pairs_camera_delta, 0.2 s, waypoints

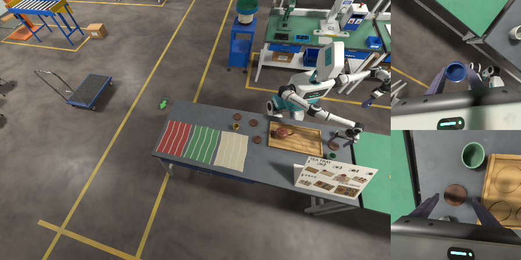R 1203 116 1488, 8 51 86, -92 -28 26, 105. L 1492 -227 1523, 8 51 85, -88 43 -17, 56. Base. Camera 2284, -8 -51 -85

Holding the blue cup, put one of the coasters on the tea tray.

R: position x=+1 y=+4 z=+5 grip=+7 | L: position x=+0 y=+0 z=+0 rotation rx=+0.0 ry=-0.1 rz=-0.1 grip=-16 | base forward=+0 left=+0 turn_left=+0.0
